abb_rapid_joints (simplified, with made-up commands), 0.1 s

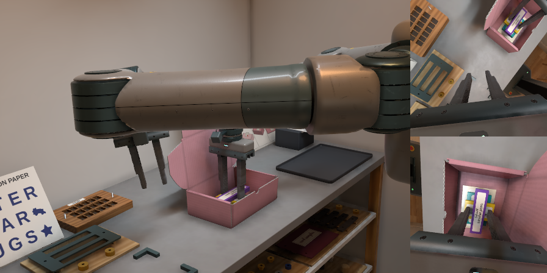R joints 80 18 -99 83 81 -76 -28, 646 -56 49, 0 0 -100, 100 8 0, 49. L joints 90 45 -96 94 97 -75 7, 649 236 182, 1 -21 -98, -66 -74 15, 40. Torso joints 820. Base. Camera -241 964 646, 66 -69 -30, -73 -69 -4
T_ROB_R: MoveAbsJ [79.6,18.2,-99.3,82.6,81.4,-76.3,-28.2], v10, fine, tool0;
T_ROB_R: g_MoveTo 49.2;
T_ROB_L: MoveAbsJ [89.8,45.1,-95.5,94.1,97.0,-74.8,6.6], v10, fine, tool0;
T_ROB_L: g_MoveTo 39.6;
Set_torso [819.9];
Set_base [0.0,0.0,0.0];

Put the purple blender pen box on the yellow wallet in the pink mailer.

T_ROB_R: MoveAbsJ [79.5,18.3,-99.3,82.6,81.4,-76.3,-28.2], v10, fine, tool0;
T_ROB_R: g_MoveTo 49.5;
Set_base [0.1,0.1,0.0];
